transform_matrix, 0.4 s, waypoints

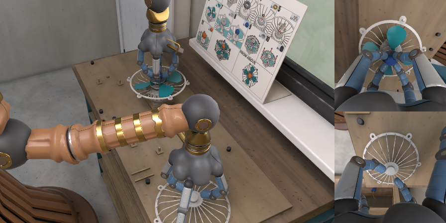R 519 -436 76, 0 0 -100, 71 -70 0, 39, tips 0 -29 163, 146 0 158, 0 29 163, -143 0 160. L 631 38 135, 0 2 -100, -50 -87 -2, 28, tips 0 24 177, 23 0 178, 0 -24 178, -24 0 178. Base. Camera 230 -881 819, 33 68 -65, 90 -43 0
right matrix: 0.705 0.709 -0.002 0.519 0.709 -0.705 -0.003 -0.436 -0.004 0.000 -1.000 0.076; gripper: 0.039; thumb: 0.000 -0.029 0.163; index: 0.146 0.000 0.158; middle: 0.000 0.029 0.163; ring: -0.143 0.000 0.160
left matrix: 0.867 -0.499 -0.002 0.631 -0.499 -0.867 0.021 0.038 -0.012 -0.017 -1.000 0.135; gripper: 0.028; thumb: 0.000 0.024 0.177; index: 0.023 0.000 0.178; middle: 0.000 -0.024 0.178; ring: -0.024 0.000 0.178
base: 0.000 0.000 0.000

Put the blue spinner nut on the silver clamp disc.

right matrix: 0.705 0.709 -0.002 0.519 0.709 -0.705 -0.004 -0.436 -0.004 0.001 -1.000 0.077; ring: -0.147 0.000 0.157
left matrix: 0.234 -0.972 0.006 0.632 -0.972 -0.234 0.023 0.038 -0.021 -0.011 -1.000 0.134; gripper: 0.014; thumb: 0.000 0.016 0.173; index: 0.011 0.001 0.172; middle: 0.000 -0.010 0.171; ring: -0.010 0.000 0.171
